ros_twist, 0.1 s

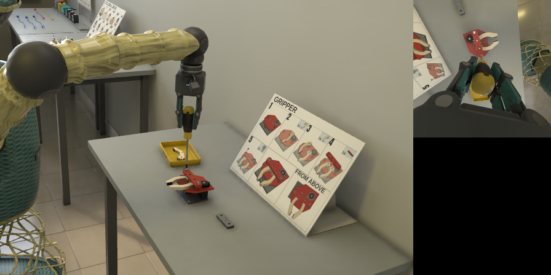R 686 -148 239, 0 0 -100, -99 17 0, 31. Base. Camera 626 -1440 769, 8 91 -41, 100 -6 7

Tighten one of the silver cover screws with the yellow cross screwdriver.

twist: {linear: {x: 0.002, y: -0.004, z: 0.003}, angular: {x: 0.01, y: 0.01, z: 2.10}}
gripper: {position: 0.000}
cmd_vel: {linear: {x: 0.000, y: 0.000}, angular: {z: 0.00}}
